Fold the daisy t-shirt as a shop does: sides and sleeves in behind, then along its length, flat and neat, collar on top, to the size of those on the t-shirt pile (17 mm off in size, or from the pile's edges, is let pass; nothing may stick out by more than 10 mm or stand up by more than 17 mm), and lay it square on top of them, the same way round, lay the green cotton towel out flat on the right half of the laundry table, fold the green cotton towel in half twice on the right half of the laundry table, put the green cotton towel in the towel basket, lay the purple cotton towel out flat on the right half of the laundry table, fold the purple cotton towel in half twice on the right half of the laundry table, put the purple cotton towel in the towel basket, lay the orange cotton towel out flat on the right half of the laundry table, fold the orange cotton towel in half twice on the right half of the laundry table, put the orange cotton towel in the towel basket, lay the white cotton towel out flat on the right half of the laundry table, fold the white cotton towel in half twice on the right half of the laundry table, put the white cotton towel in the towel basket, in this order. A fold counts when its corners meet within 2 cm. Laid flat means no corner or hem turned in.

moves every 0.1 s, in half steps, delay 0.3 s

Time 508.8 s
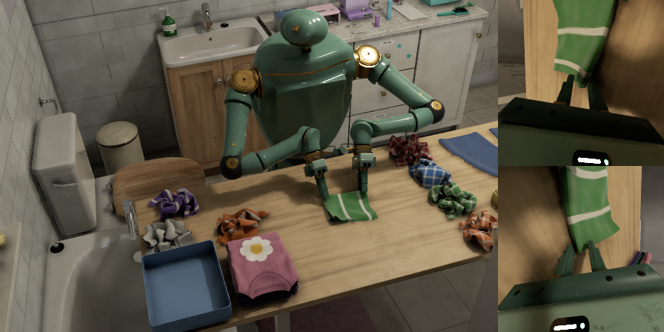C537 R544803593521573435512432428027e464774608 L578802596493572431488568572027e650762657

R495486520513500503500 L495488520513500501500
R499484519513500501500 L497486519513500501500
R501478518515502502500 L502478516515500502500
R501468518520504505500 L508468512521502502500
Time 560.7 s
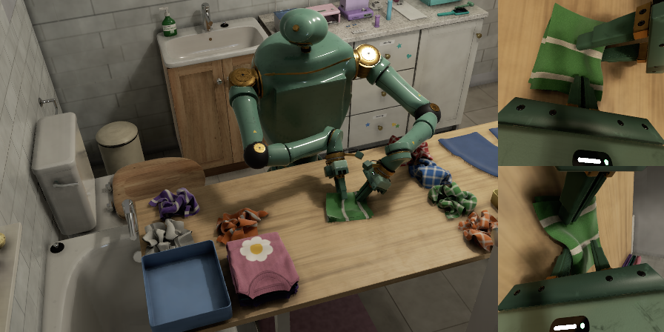C537 R559802587510570429510428431036e487756598 L572805589443582491485500599004e645763653

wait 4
R499500498
hold
R500500500
hold
R499500502500500500495
R499502502
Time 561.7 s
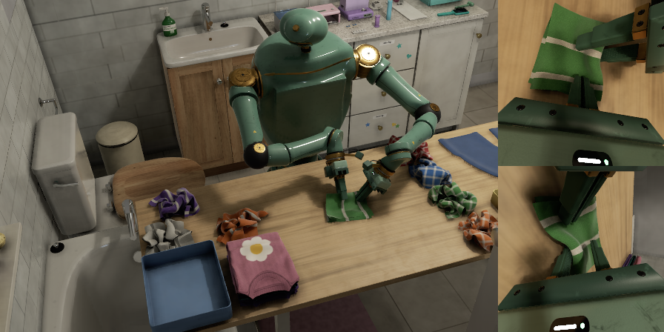C537 R559802586510570429510428431036e487756598 L572805589443582491485500599004e645763653

R497504503500500500495
R497504503
R495504504500500500495
R495504504
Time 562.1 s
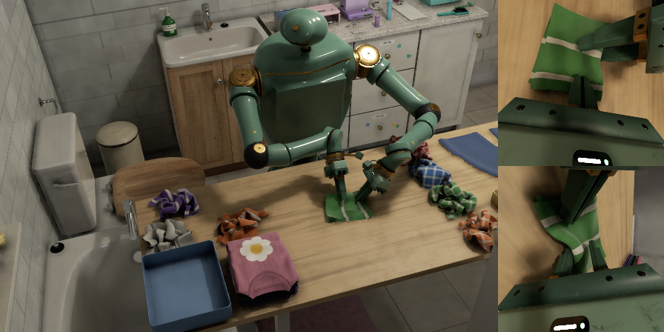C537 R559802587510570429510428431025e487757598 L572805589443582491485500599004e645763653

R495504504500500500495
hold
R497502503500500500495
R497502503
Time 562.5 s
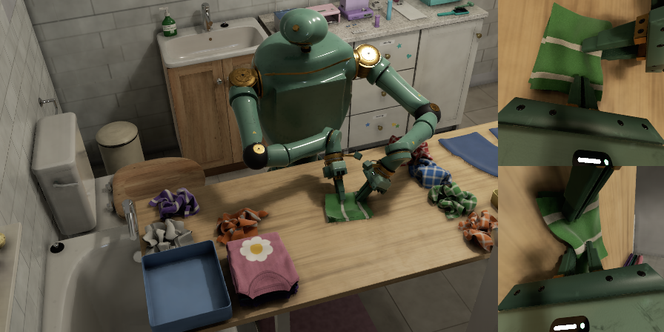C537 R558803588510570429510428431016e486757598 L572805589443582491485500599004e645763653

R497502503500500500497
R497504505
R497504505500500500497
hold
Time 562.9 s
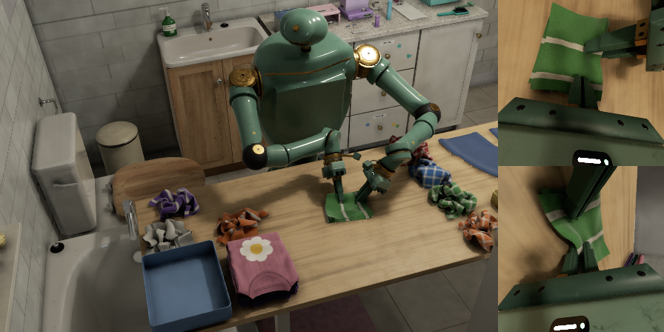C537 R557804588510570429510428431010e486758599 L572805589443582491485500599004e645763653

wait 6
L502498501
L507488502
L509478504
L511468509499498498500
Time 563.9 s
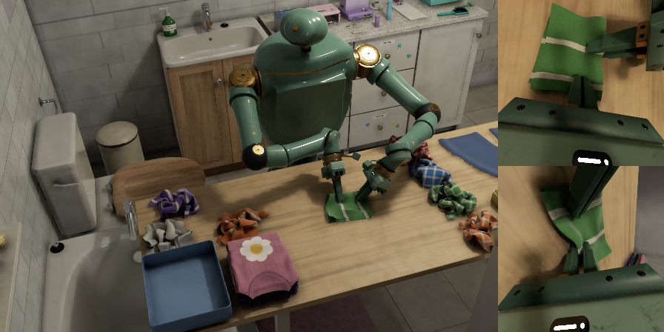C537 R557804589510570429510428431009e485758599 L572805589443582491485500599004e645763653

L520460519501494487500
L533454530499492475500
L540450539499492473500
L543446544499492475500
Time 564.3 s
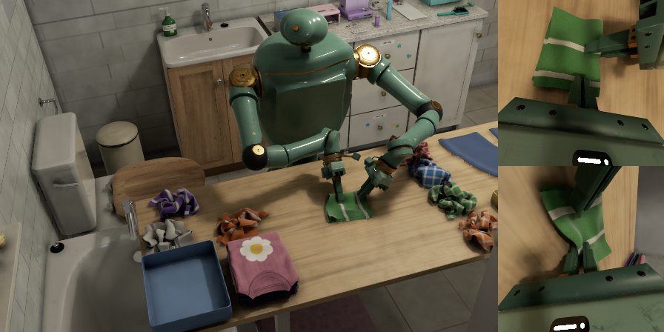C537 R557804589510570429510428431009e485758599 L574801590444582491485500599004e647761654

L546446545500494477500
L546450547503494481500
L548450551501494483500
L546450552501496483500
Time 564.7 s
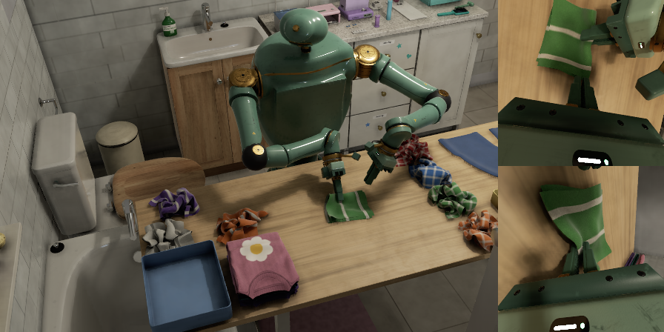C537 R557804589510570429510428431009e485758599 L582790597459590487479505598004e654750656

L539458543500498485500
L527470530501498489500
L515484517
hold
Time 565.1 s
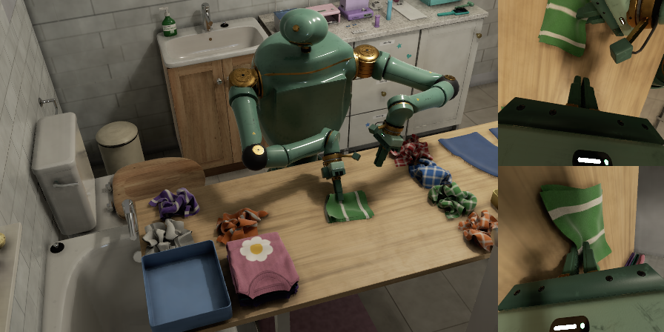C537 R557804589510570429510428431009e485758599 L592780607472595485476508597004e661740662

hold
hold
L501498502
hold
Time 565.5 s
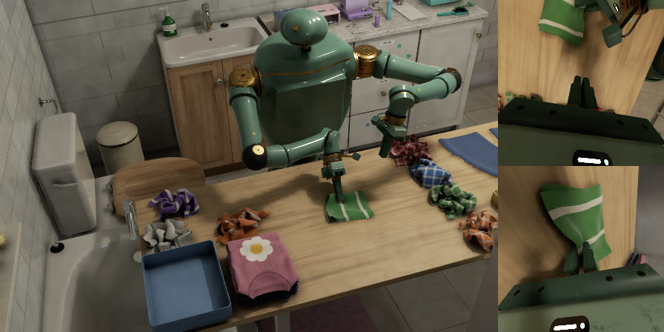C537 R557804589510570429510428431009e485758599 L596776611477596485475509596004e663736665

R499492498502500501500
R499484496504500501500
R499472490506500500500
R502466485508500500500
R501462483509500502500
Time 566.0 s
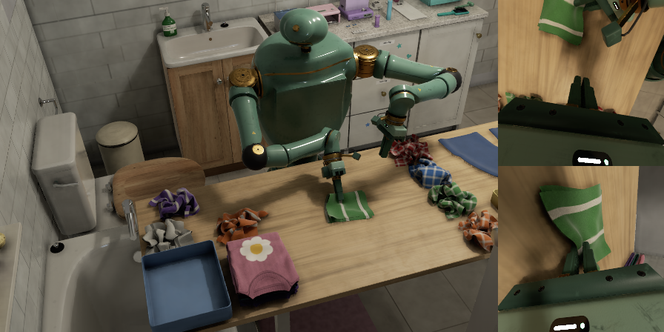C537 R557803588510571430510429430009e485758599 L596776611477596485475509596004e663736665

R500460484509500502500
R498456480509500502500
R498454478509500502500
R499452475509500502500
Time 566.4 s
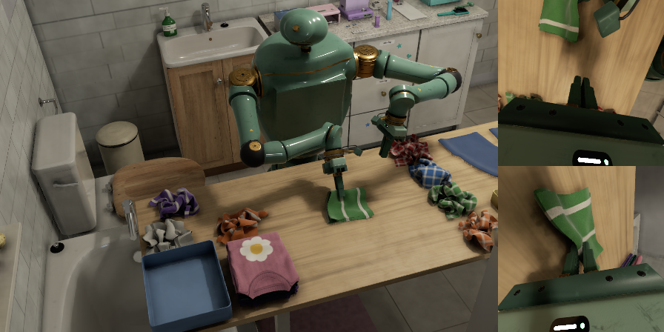C537 R557796585510575434511434426009e484753597 L596776611477596485475509596004e663736665

R499452473509500502500
R497452474509500502500
R492452477508500500500
R485450475506500500500
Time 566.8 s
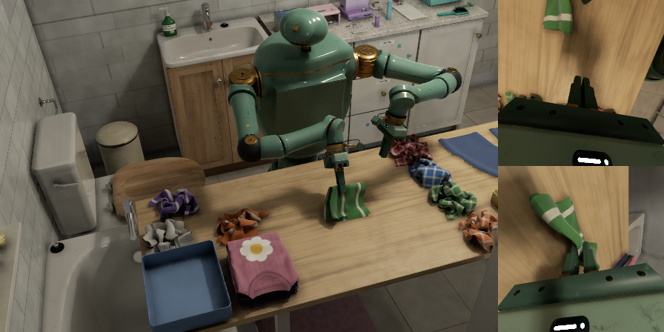C537 R557787580509579440511439422009e482747595 L596776611477596485475509596004e663736665

R478448473504500501500
R466450474504500501500
R456456477
R454458476502500501500
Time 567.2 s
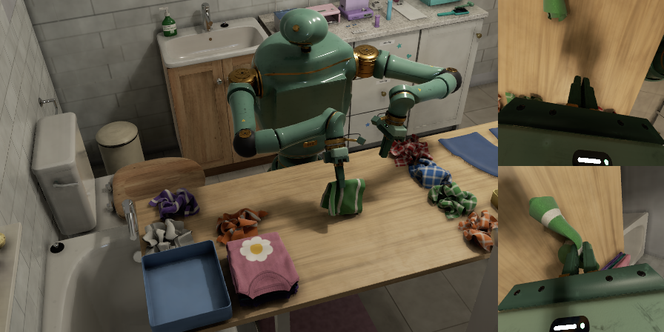C537 R555776574509582444512443418009e480740593 L596776611477596485475509596004e663736665

R453458474502502501500
R453464474504502501500
R449466475
R442466472
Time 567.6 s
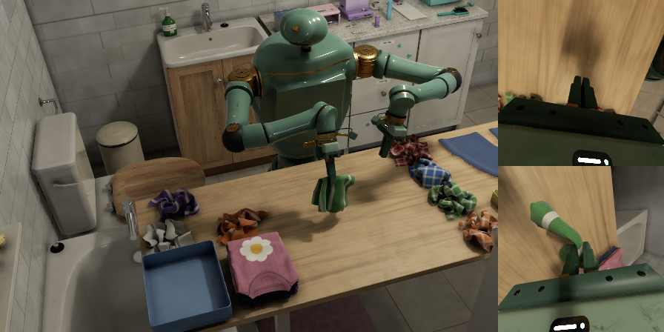C537 R546767569508584446512445417009e471734593 L596776611477596485475509596004e663736665

R436466472
R432470473
R428474472
R428480474e443508520
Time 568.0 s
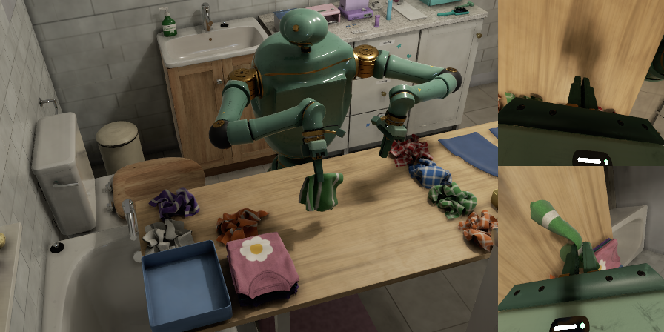C537 R534759563508585447512447416009e461730594 L596776611477596485475509596004e663736665

R431484476
R445490482
R461492488
R482496495
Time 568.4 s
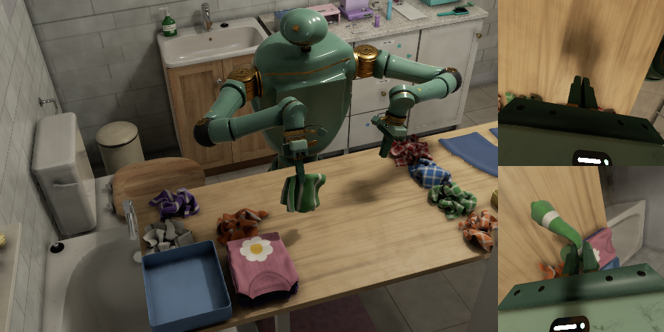C537 R519754558508585448512447416009e448730598 L596776611477596485475509596004e663736665

R495498497
hold
hold
hold
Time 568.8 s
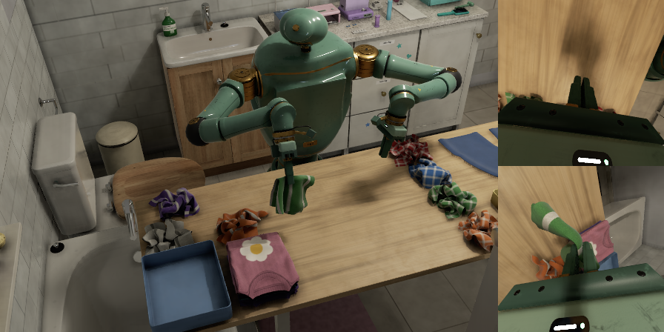C537 R512753555508585447512447416009e442731601 L596776611477596485475509596004e663736666

hold
hold
hold
hold
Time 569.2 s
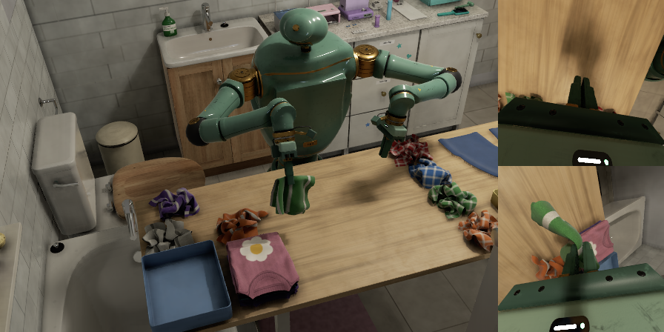C537 R512753555508585447512447416009e442731601 L596776611477596485475509596004e663736665

hold
hold
hold
hold
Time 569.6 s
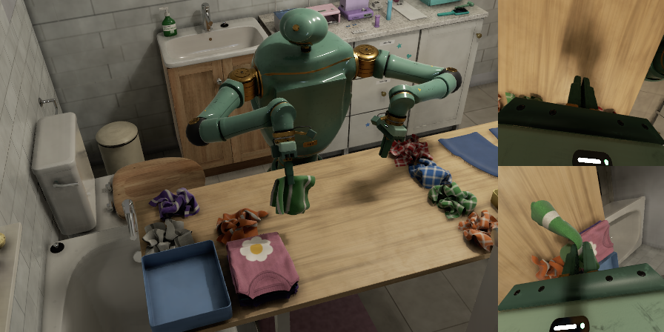C537 R512753555508585447512447416009e442731601 L596776611477596485475509596004e663736665

hold
hold
hold
hold
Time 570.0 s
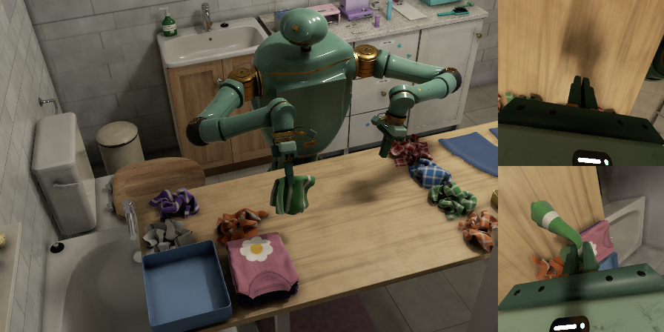C537 R512753555508585447512447416009e442731601 L596776611477596485475509596004e663736665

hold
hold
hold
hold
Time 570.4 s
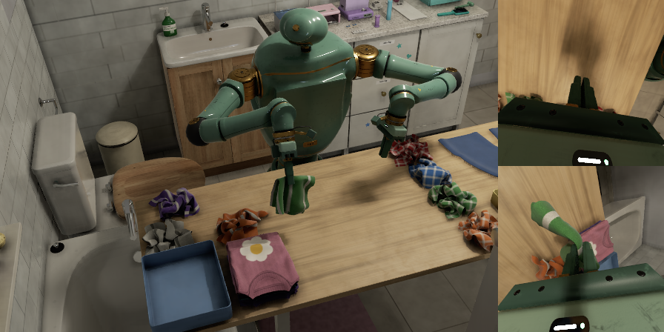C537 R512753555508585447512447416009e442731601 L596776611477596485475509596004e663736665

hold
hold
R482492495
R463486486498498501500
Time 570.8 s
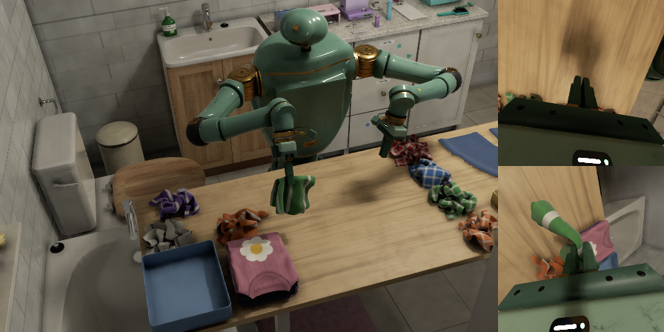C537 R512753555508585447512447416009e442731601 L596776611477596485475509596004e663736665

R444482472494498500500
R432482463493498498500
R423480461493500498500
R419482462494500500500
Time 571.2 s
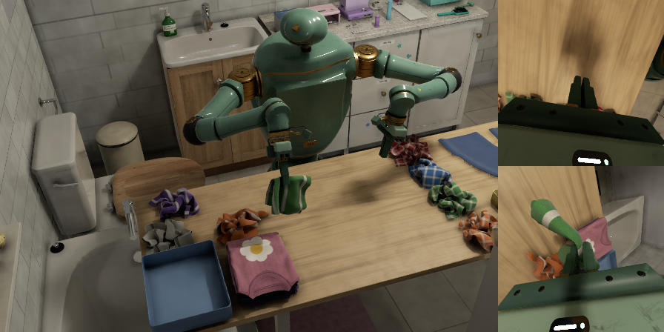C537 R507752553508584447513446417009e439731602 L596776611477596485475509596004e663736665

R418484461492500500500
R422488458491498498500
R425494455491498498500
R424498453491500498500
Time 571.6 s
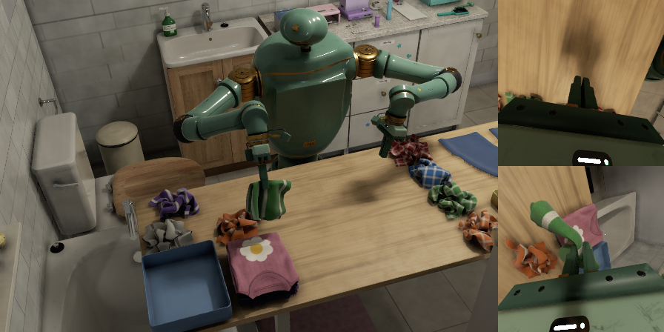C537 R490748544509581443512442420009e429732609 L596776611477596485475509596004e663736665

R426500450491500498500
R425500446489500499500
R425500446489500499500
R427500448489500499500
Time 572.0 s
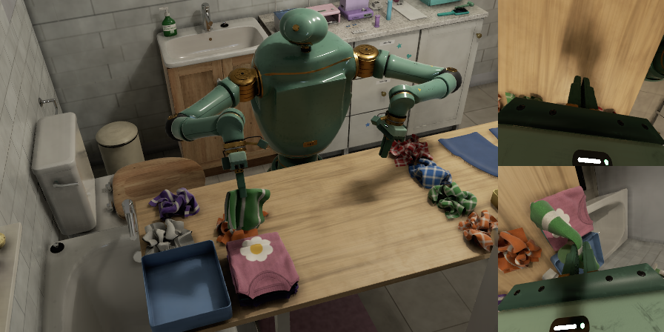C537 R474747534510578438512437423009e422734615 L596776611477596485475509596004e663736666

R429498445489500499500
R432498444489500499500
R432498444487500497500
R433500446487500497500
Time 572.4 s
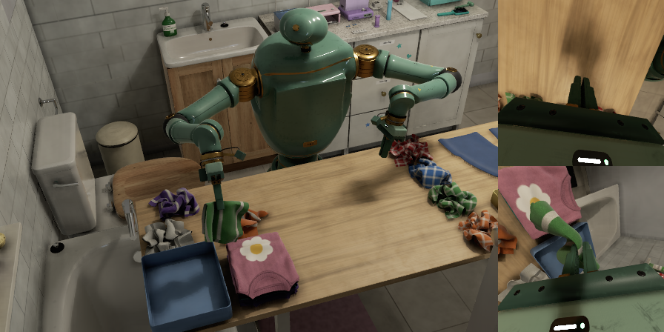C537 R458747523512573433512432428009e420736618 L596776611477596485475509596004e663736665

R439502446487500497500
R448508446487498497500
R456514446489498499500
R460522447491500498500
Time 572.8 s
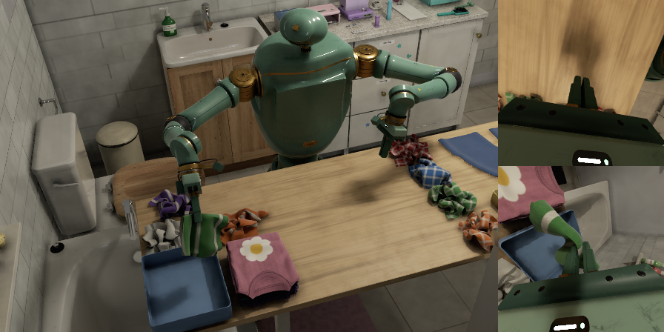C537 R443747511513567427511426434009e421737617 L596776611477596485475509596004e663736665

R468528451491500498500
R472536458491500498500
R482540464489500499500
R491544467489500499500
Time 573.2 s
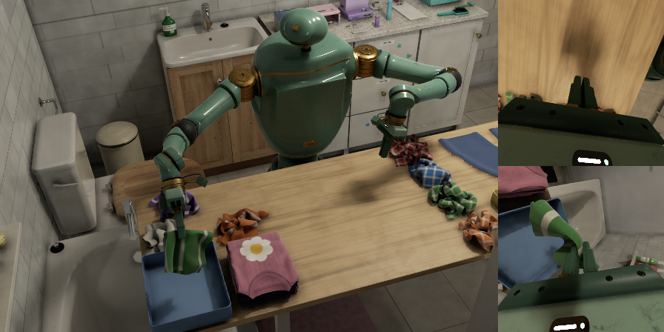C537 R433751499515562423511421439009e426738612 L596776611477596485475509596004e663736665

R498542478
R502540485496500499500
R502540493
R501540496498500499500
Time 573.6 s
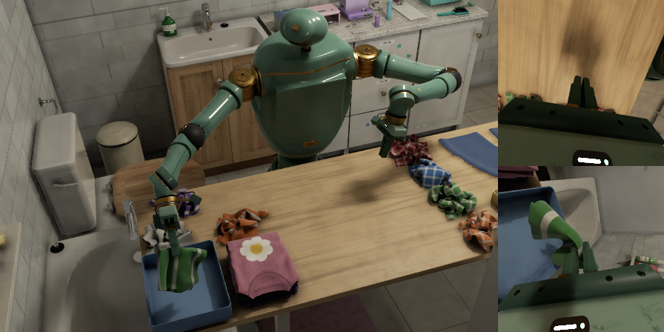C537 R429761492516556419511417445009e433741607 L596776611477596485475509596004e663736665

R499534498
R502524499
R502512499
hold
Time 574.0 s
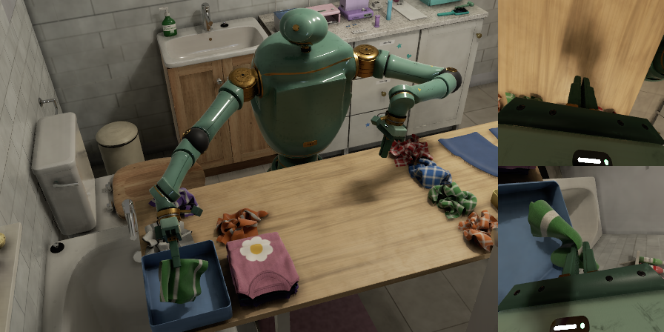C537 R429769490516555418511416446009e436744606 L596776611477596485475509596004e663736665

hold
hold
hold
hold
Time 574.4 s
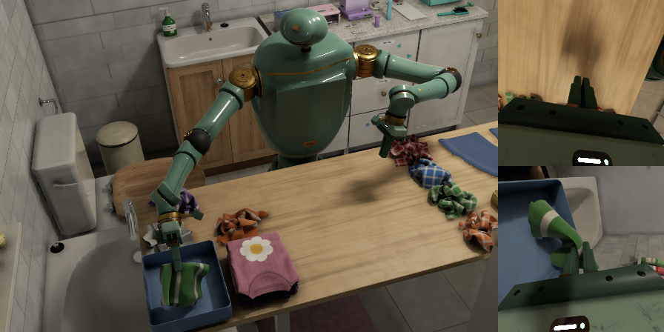C537 R429772490516555418511416446009e437745605 L596776611477596485475509596004e663736665

R499498502
R499496502
hold
hold
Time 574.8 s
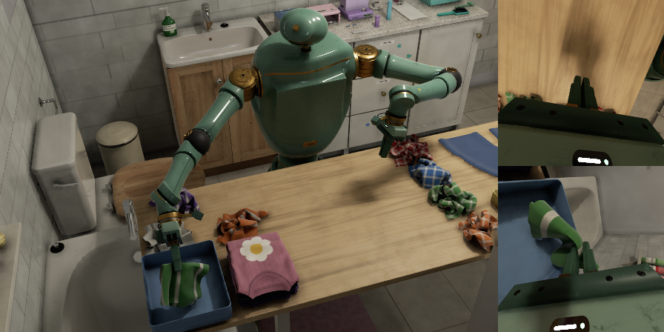C537 R429772490516555418510416446009e437745605 L596776611477596485475509596004e663736665

hold
hold
hold
hold
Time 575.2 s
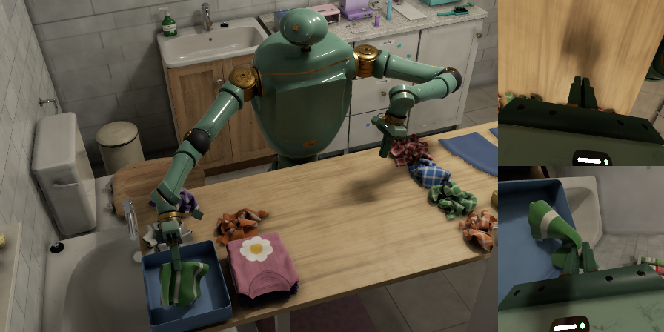C537 R429772490516555418510416446009e437745606 L596776611477596485475509596004e663736665

R499506504
R498516509502500499500
R497522513504500501500
R497524518505500503500
